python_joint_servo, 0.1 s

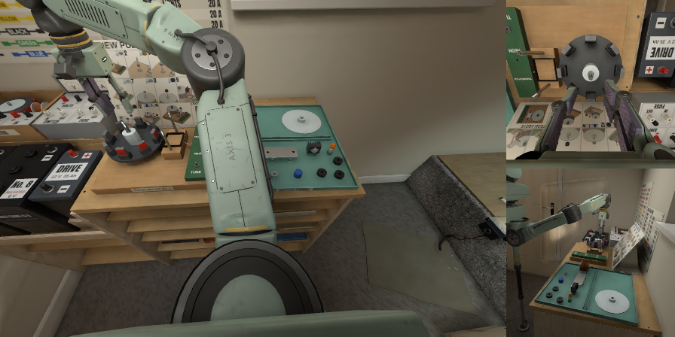R joints -1 118 -88 65 115 -103 69, 700 351 183, 0 0 -100, 0 100 0, 46. Torso joints 565. Base. Head -3 52. Camera 231 -4 468, 62 -4 -78, -6 -100 0
arm.servo_j([-0.011, 2.057, -1.538, 1.129, 2.002, -1.795, 1.203])
arm.gripper.move(0.046)
torso.move(0.565)
base.move(0.000, 0.000, 0.000)
head.move(-0.057, 0.901)

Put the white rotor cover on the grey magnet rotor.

arm.servo_j([0.157, 2.062, -1.496, 1.245, 2.021, -1.787, 1.160])
arm.gripper.move(0.047)
head.move(-0.055, 0.899)
